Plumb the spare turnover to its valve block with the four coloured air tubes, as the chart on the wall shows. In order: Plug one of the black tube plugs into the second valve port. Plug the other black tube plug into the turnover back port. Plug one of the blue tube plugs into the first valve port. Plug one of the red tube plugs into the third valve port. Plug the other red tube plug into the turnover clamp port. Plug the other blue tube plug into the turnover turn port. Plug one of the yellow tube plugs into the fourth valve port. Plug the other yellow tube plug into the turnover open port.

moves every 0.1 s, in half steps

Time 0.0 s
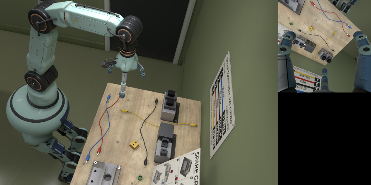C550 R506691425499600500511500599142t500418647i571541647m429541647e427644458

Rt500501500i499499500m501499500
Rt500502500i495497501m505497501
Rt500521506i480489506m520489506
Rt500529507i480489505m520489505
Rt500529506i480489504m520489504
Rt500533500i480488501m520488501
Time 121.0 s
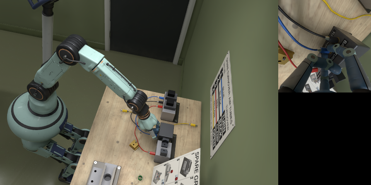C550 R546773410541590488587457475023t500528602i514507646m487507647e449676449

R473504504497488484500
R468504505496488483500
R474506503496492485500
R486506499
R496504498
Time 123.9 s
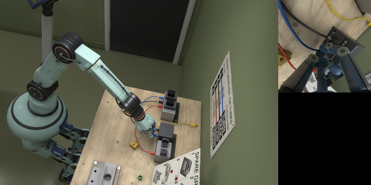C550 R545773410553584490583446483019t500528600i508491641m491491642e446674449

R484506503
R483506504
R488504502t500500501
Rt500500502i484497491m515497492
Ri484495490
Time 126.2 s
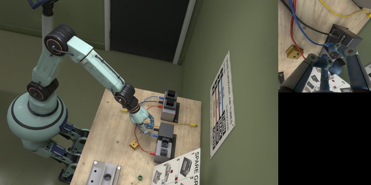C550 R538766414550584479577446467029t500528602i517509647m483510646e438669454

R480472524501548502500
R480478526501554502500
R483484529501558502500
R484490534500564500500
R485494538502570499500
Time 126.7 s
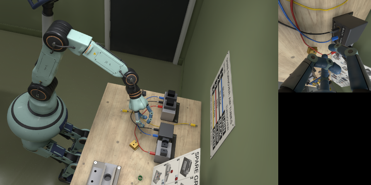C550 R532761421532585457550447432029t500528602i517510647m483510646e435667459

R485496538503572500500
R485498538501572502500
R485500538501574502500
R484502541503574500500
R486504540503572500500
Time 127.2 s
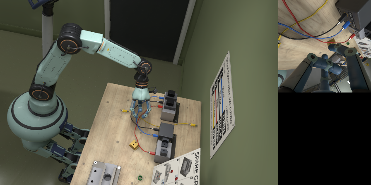C550 R527760430502585448501448415029t500528602i517510647m483510646e446672462

R485504538503572500500
R485504538503572500500
R485504538503574500500
R486504537503574500500
R484506534503572500500
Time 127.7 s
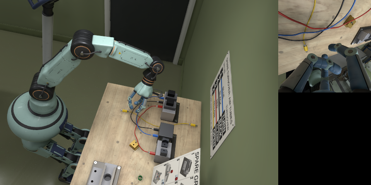C550 R522761441470586459447449432029t500528602i517510647m483510646e458680463

R482506535503572500500
R482506535502572499500
R482512532502572499500
R481520531503570500500
R484528521503552500500
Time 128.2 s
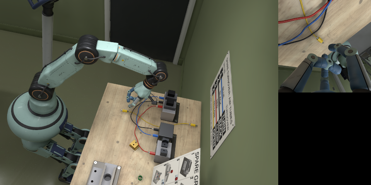C550 R516765452451587490415450483029t500528602i517510647m483510646e463685461

R488534510500526500500
R491528505500510500500
hold
hold
R500502500
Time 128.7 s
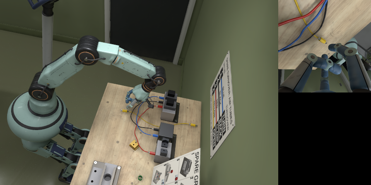C550 R515769453451587494414450490029t500528602i517510647m483510646e464685460

R497512500500498500500
R497524500500496500500
R496534498
R494542499502500499500
R494546499
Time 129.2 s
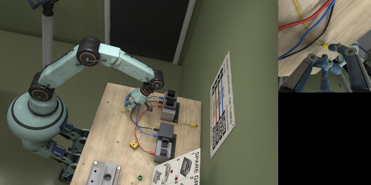C550 R514777453451587493414450488029t500528602i517510647m483510646e465686460

R494544499
R494530499
R497518500500500500500
hold
hold
hold
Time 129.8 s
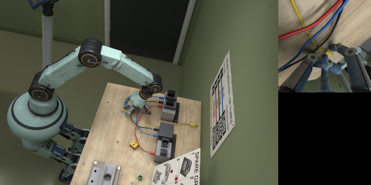C550 R513783452451587493414450488029t500528602i517510647m483510646e467688460

R500498500
Ri499499500
R500498500i500499500
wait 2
Ri500501500
Ri492496500m508495500
Ri483491490m517490490
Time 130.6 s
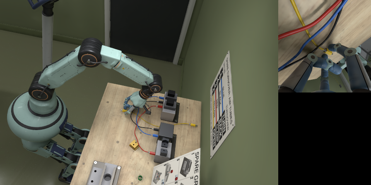C550 R513783452451587494414450488027t500528602i515509647m484509647e466688460

Ri483490490m517490490
Ri483492489m517491489
Ri481496489m518495489
Ri480499489m519497489
hold
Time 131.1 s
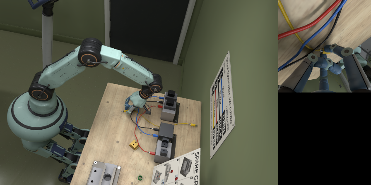C550 R513783452451587494414450488018t500528602i510501643m488502644e466687460

hold
Rt500500498i481499489
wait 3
R483494498
R465488495500498500500
R450482492500500500500
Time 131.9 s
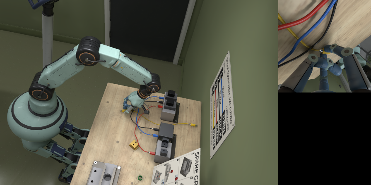C550 R509782452451587493414450488017t500528600i510501643m488503644e463685460

R440480489500504500500
R435478486500506500500
R434478482501506502500
R437480479501504502500
R437482479498504501500
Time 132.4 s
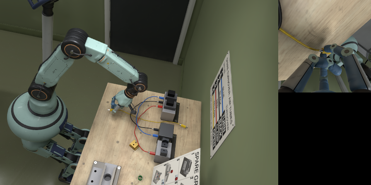C550 R492776448451587496413451491017t500528600i510501643m488503644e450675458

R437482479
R434482476
R439484475501496502500
R437484476
R437484476498496501500
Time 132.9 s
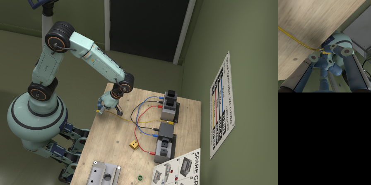C550 R475772442451587496414451491017t500528600i510501643m488503644e435667458

R436482475498494501500
R436482475
R439482475498496501500
R439484475498496501500
R440484477498496501500
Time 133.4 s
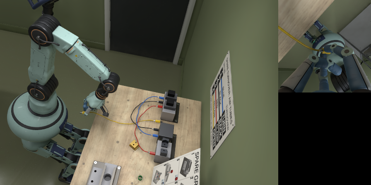C550 R458767435451587493414451488017t500528600i510501643m488503644e420663461

R454488481500496500500
R469492487
R485496494
hold
hold
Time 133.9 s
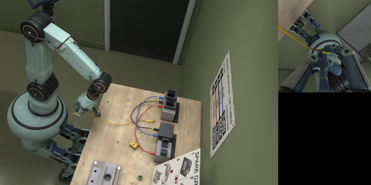C550 R450765432451587492414451486017t500528600i510501643m488503644e414662464

hold
R503502482498498501500
R508506462498496501500
R513508446500494500500
R514510435502492499500
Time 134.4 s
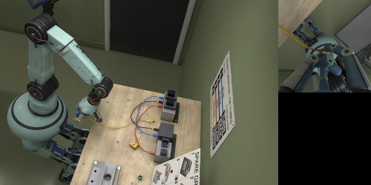C550 R452766423451587491415450483017t500528600i510501643m488503644e418662462

R516512431499488498500
R520514432499486498500
R524514434499484498500
R527514435499480498500
R529516438500474497500
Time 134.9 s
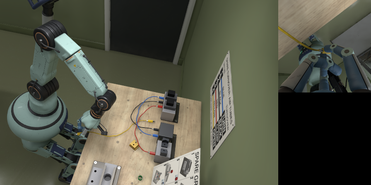C550 R458770404454587484418452470017t500528600i510501643m488503644e428665456

R531518439500472497500
R533518440499472496500
R533524442499472496500
R527536447500476497500
R521542452500482497500
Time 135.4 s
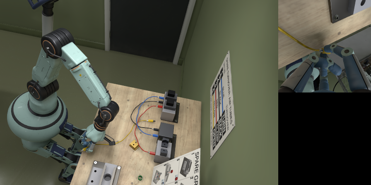C550 R466778389461589476426454451017t500528600i510501643m488503644e436669449

R515536467499488498500
R507524484
hold
hold
R500500500
hold
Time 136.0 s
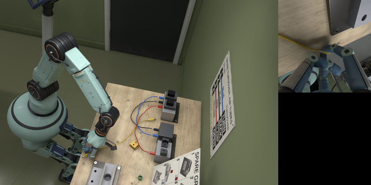C550 R468782385462589474427454449017t500528600i510501643m488503644e440671445

Rt500500502i500503498m500502498
Ri508505499m492505499
Rt500500499
Ri508504499m491504499
Ri505505503m497503502
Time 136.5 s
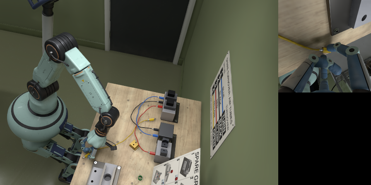C550 R468782385462589474427454449028t500528600i517505641m481507642e440671445

Ri501504504m501502503
Rt500500501i497502503m504501503
Ri497501502m503500502
Rt500500502i498500502
Rm501500501
hold
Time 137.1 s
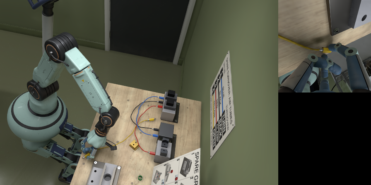C550 R468782385462589474427454449029t500528602i517509647m483509647e440671445

hold
R500474500500494500500
R503444503500486500500
R514426514500468500500
R529424526500452500500
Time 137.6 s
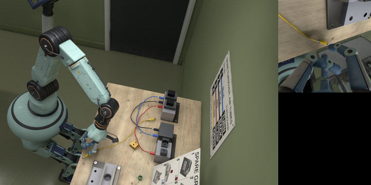C550 R470770387468589468437454437028t500528602i517509647m483509647e434668451

R546440538498438501500
R555464546498430501500
R561480551498428501500
R564486551498428501500
R564490551500428500500
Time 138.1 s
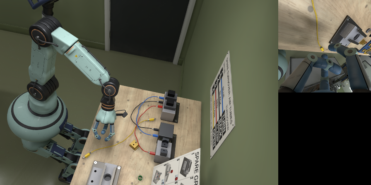C550 R486762399493588453488453413028t500528602i517509647m483509647e423663460

R564494551499428498500
R563496549499428498500
R564498551500426500500
R564498551502426499500
R566500550500426497500
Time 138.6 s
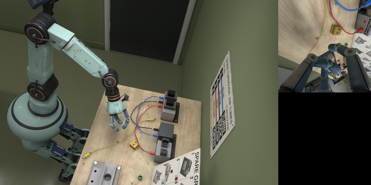C550 R505761413524588459546452425028t500528602i517509647m483509647e418662462

R567502548500428497500
R567502548500430497500
R566502547500428497500
R566502547500428497500
R568504546500428497500
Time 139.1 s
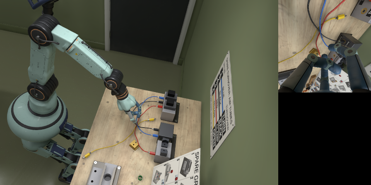C550 R523761427546587483582451470028t500528602i517509647m483509647e421663461

R571508546500426497500
R569514544500426497500
R564520541502432499500
R549528529502450499500
R528534513502474499500
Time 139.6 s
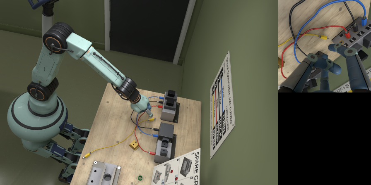C550 R539767438548587510585451518028t500528602i517509647m483509647e436668456

R510524502502490499500
hold
R500500500502500499500
hold
hold
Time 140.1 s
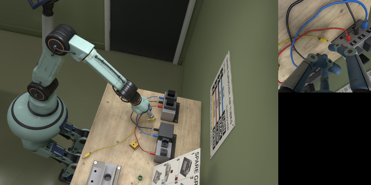C550 R539769438549587512584450520028t500528602i517509647m483509647e438669455

R501512502500502500500
R503524503
R504536505500504500500
R504544505
R505546503500502500500
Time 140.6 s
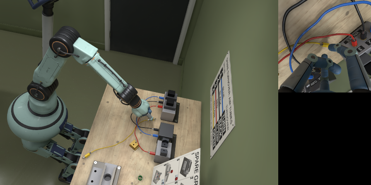C550 R540777439549587511585450518028t500528602i517509647m483509647e442671454

R507546502
R504534502
R503518500
R500506500
hold
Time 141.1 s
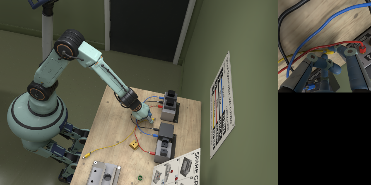C550 R541783440549587511585450518028t500528602i517509647m483509647e446673453

hold
hold
R500502500
R500504500
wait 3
R500500500m501500500
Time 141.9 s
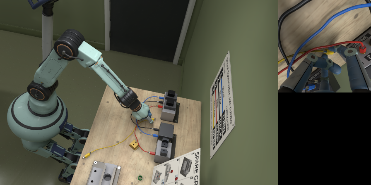C550 R541784440549586511585450518028t500528602i516510647m483510647e446673453

R500498500
R500496500
hold
hold
Rm499500500
hold
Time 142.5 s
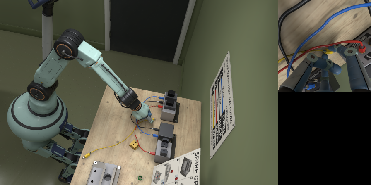C550 R541783440549587510585450518028t500528602i517509647m484510647e446673453

Ri489494498m510494498
Ri483491490m517490490
Ri483491490m517490490
Ri483492489m517492489
Ri481496489m519496489
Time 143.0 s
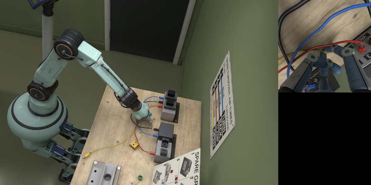C550 R541783440549587510585450518018t500528602i511502644m489502644e446673453

Ri481497489m519497489
Rt500500499i481498489m519498489
Rt500500498
hold
hold
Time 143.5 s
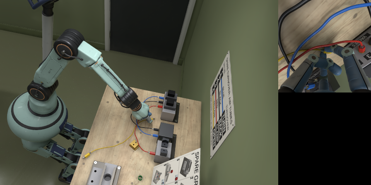C550 R541783440549587510585450518017t500528600i511502644m489502644e446673453

hold
R497476500500512503500
R494452502500526503500
R497440518499536506500
R504438530501542507500
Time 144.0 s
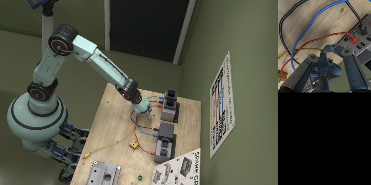C550 R540773442547588501588453501017t500528600i511501644m489502644e441670456

R512448534499540506500
R514468533500532503500
R512484524501520502500
R504494512
hold
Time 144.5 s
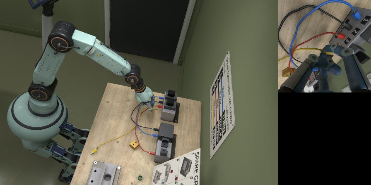C550 R543767447544589491588455483017t500528600i511501644m489502644e439669460

R500500500
hold
R501504502
R504510505
R509516508500500503500
R515520509
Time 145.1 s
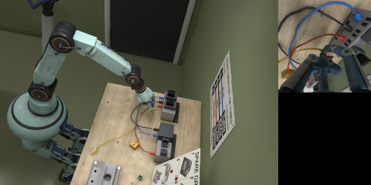C550 R543769448544590491588456483017t500528600i511501644m489502644e440670460

R516522507
R516518507
R513514507
R511508504
R510504500
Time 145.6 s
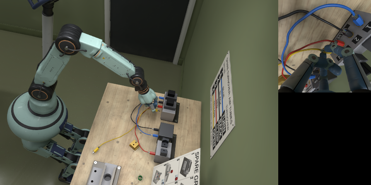C550 R547773450543590491588456483017t500528600i511501644m489502644e445672460

R510502497
R510502497
R512500498
R513500497
R513500497
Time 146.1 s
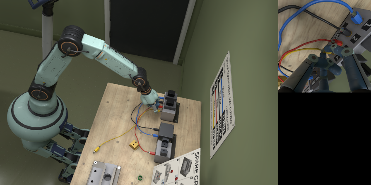C550 R550774449543590491588456483017t500528600i511501643m489501643e448673460

R510500500
R507500499
R504500499
hold
hold
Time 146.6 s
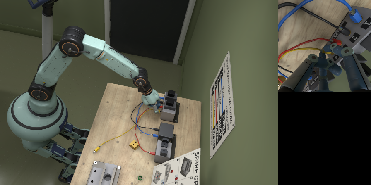C550 R551773449543590491588456483017t500528600i511499643m489500643e449674460

R512498498
R519498498
R520498496
R517498496
hold
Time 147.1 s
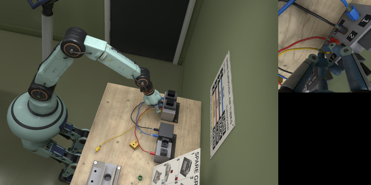C550 R554773449543590492588457483018t500528600i511496641m489496641e451675459

R507500499500500497500
R500500500
R497500503
R498500501
R500500500
hold
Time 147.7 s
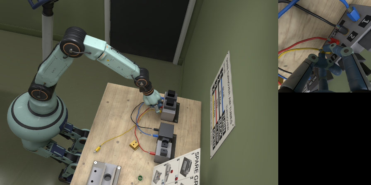C550 R553773449543590492588456483017t500528600i511498642m489498642e450675459

hold
Rt500500502i501504499m499504499
Ri508505499m492505499
hold
Rt500500499i510506501m490505501
Rt500500498i502505504m498504504
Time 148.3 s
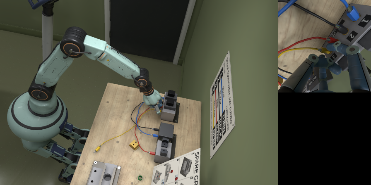C550 R553773449544590492588456483029t500528601i519504642m480504642e450675459

Ri496503503m504503503
Ri489501501m506502502
Rt500500501i492500502m504501502
Ri498501502m502501502
Rt500500502i502501503
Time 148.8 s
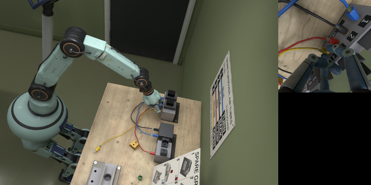C550 R553773449544590492588456483024t500528602i513507647m485507646e450674459

Ri504502502
Ri503501501m501500500
R498500501i501500500
R487502503499500493500i499500499
R474502503497500487500
R470504504497502484500
R477506506497502487500
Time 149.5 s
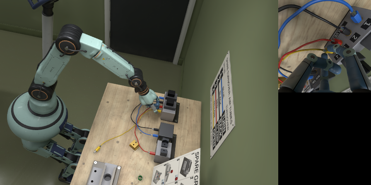C550 R549774449550586490584449483024t500528602i514508646m486507646e445672460

R488508504499500493500
hold
hold
hold
Ri487493495m513493495
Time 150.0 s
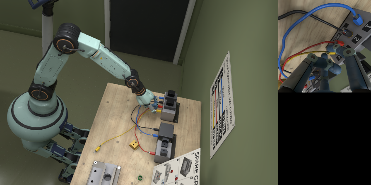C550 R548774450553584490582446483024t500528602i514508646m486507646e443671460

hold
hold
Ri486493493m515494493
Ri486493492
Ri486494492
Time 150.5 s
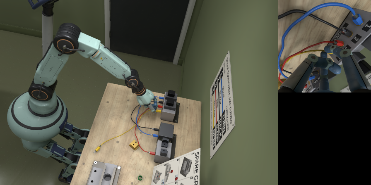C550 R548774450553584490582446483014t500528603i508503645m492502646e443671460

hold
Rt500500498
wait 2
R512498498
R526494494
R531494493
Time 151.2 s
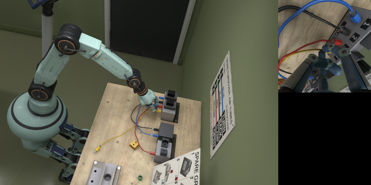C550 R550774449553584490583446483016t500528600i508495643m492494643e445672460

R532494495
R531496493t500500502i486505495m513506496
R526498494i487509497m512510498
Ri486507496m514507496
R514500499t500500498
